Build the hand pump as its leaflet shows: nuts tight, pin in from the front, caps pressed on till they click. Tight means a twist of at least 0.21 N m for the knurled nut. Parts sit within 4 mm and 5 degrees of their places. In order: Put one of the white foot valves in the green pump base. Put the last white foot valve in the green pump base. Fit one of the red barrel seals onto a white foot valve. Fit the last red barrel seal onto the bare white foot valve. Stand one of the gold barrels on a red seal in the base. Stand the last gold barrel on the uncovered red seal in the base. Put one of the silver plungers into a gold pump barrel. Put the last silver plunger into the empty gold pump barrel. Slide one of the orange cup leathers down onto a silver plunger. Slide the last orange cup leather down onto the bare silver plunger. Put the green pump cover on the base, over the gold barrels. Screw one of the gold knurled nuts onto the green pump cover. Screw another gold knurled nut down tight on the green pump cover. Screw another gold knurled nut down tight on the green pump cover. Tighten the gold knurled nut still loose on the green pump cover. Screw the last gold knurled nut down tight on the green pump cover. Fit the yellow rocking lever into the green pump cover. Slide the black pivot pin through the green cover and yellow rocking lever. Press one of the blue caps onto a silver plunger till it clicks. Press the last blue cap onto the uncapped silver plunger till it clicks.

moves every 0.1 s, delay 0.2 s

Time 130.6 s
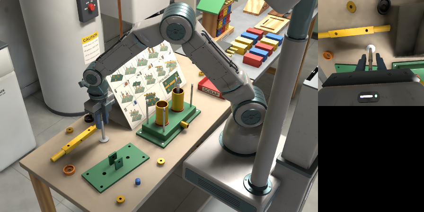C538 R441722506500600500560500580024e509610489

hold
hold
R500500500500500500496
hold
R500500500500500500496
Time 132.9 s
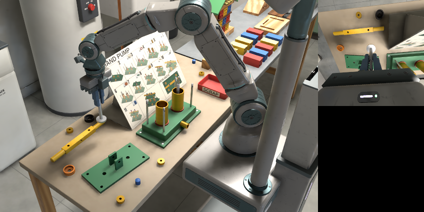C538 R441688506500600500560500580011e522601488

R534466509
R546480512
R551492512
R552499512
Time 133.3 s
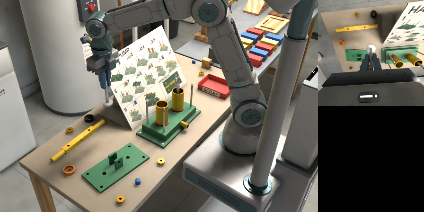C538 R456677510499600500560500580011e536594488

R552500512
R551499511
R551499511
R552499512
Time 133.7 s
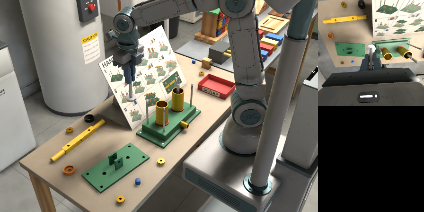C538 R477677515499600500560500580011e554589488

R551501512
R541511510
R528521507
R513523504
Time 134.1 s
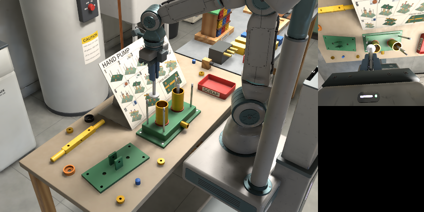C538 R495678519499600500560500580011e571587487

R505518501
R501510500
hold
hold
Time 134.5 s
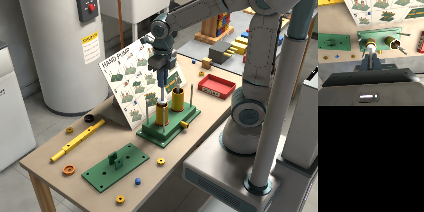C538 R498686520500600500560500580011e570587487

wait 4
R500504501
R500508502
R500513502
R500516501
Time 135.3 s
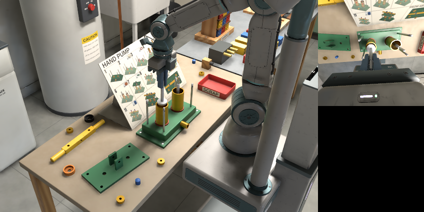C538 R498687520500600500560500580011e569587487

R500518500
R500518500
R501518499
R501518499
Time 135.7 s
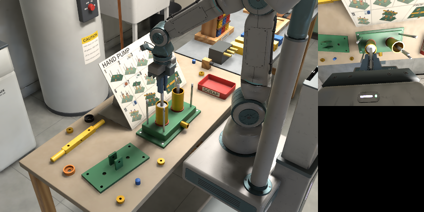C538 R498694520500600500560500580011e564587488

R501516500
R500513501
R500510501
R500507500
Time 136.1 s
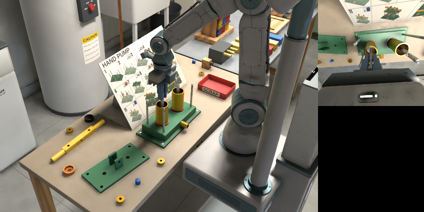C538 R498702520500600500560500580011e560588489

R500503500
hold
hold
hold
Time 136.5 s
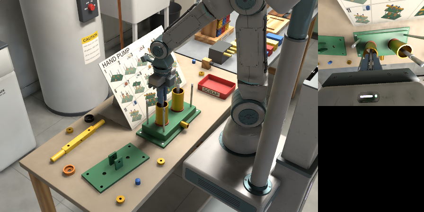C538 R498704520500600500560500580011e558588489

hold
R500500500
R500501499
R499503499
R499503499
R499503500
R500502500
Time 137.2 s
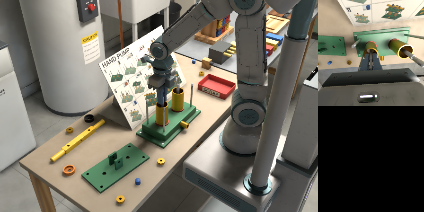C538 R498706520500600500560500580011e557588490

hold
R500502500
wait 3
R500503500500500500518
hold
hold
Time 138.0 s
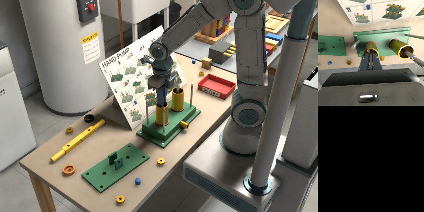C538 R498706520500600500560500580011e557588490

hold
hold
hold
R500488500
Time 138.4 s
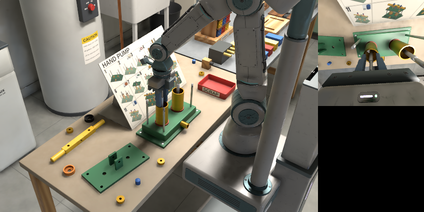C538 R498706520500600500560500580029e556588490

R500475500
R501460500
R500454499
R488460492
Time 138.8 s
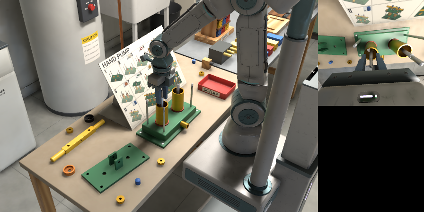C538 R498697520500600500560500580029e563588488

R474474484
R462491477
R458501473500500500528
R457506472
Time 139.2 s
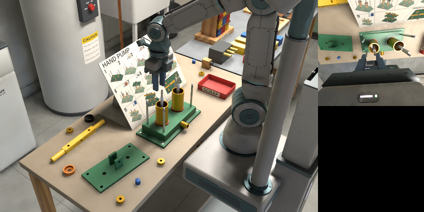C538 R489685514500600500560500580029e564587487

R456507472
R455508471e461508495
R456510471
R456512471
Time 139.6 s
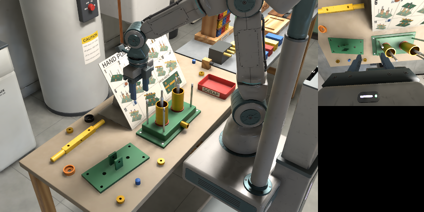C538 R473688504500600501560499580057e548590487

R456513471
R457515472
R458517473
R459519473
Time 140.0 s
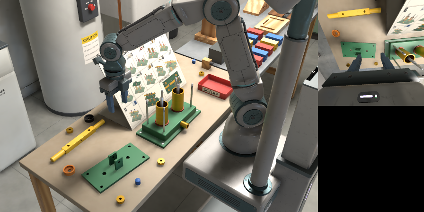C538 R453693490500600501560499580057e531596484

R460520473
R460522473
R461523475
R461523474
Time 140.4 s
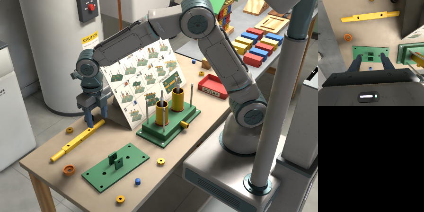C538 R436702479500600501560499580057e515605479

R461523475
R465528477
R471535482
R482538490
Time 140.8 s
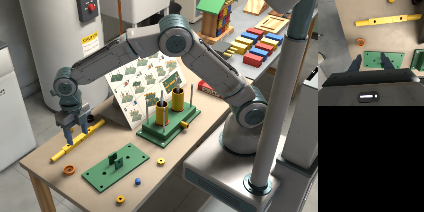C538 R422710470500600501560499580057e501619474

R491537496
R497530499
R500522500
R501512501
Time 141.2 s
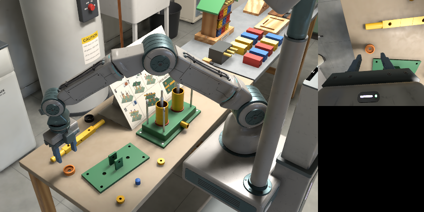C538 R415727466500600501560500580057e493628472

hold
hold
R500499500
hold
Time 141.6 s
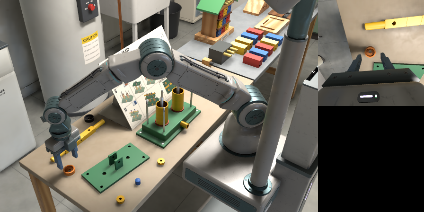C538 R415730466500600500560500580057e492630473

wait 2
R500504499500500500495
R500509498
R499514497
R499517498
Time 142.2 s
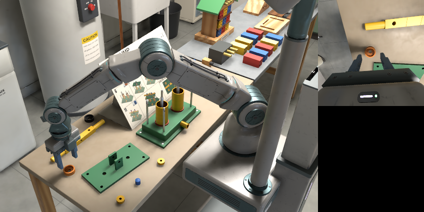C538 R415732465500600500560500580052e492630472

R499517499
R500514499
R501511500
R501507501
